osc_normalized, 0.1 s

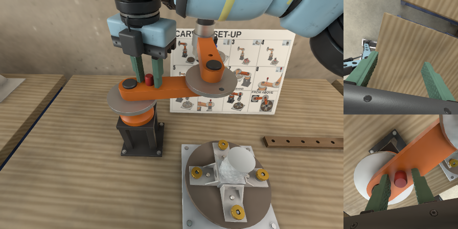R 492 51 258, 0 0 -100, -43 -90 0, 36. L 267 484 206, 0 0 -100, 100 6 0, 72. Base. Head 0 50. Camera 210 0 468, 64 0 -77, 0 -100 0

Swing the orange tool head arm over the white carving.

[0.000, 0.000, 0.049, 0.000, 0.000, 0.000, 0.35, 0.000, 0.000, 0.000, 0.000, 0.000, 0.000, -0.31, 0.000, 0.000, 0.000, 0.000, 0.000]
